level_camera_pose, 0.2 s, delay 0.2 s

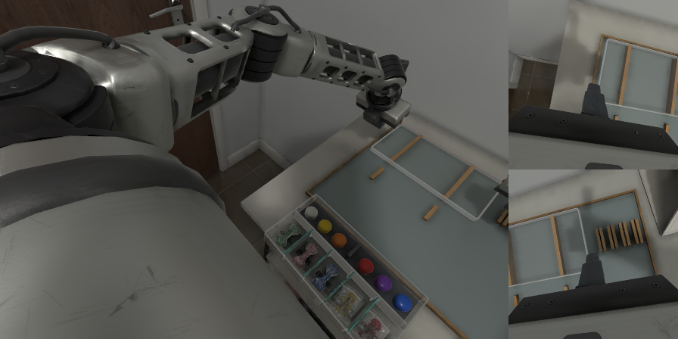R 544 449 248, 40 86 31, 62 -1 -79, 0. L 342 449 503, 40 86 31, 62 0 -79, 0. Base. Head 50 53. Camera 1337, 0 79 61, 100 0 0
R636612312540586531562499421000 L586612376540586531562500421000 B500500500 E500500

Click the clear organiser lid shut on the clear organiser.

R637613312540587531562499421000 L586613376540586531562500421000 B555500500
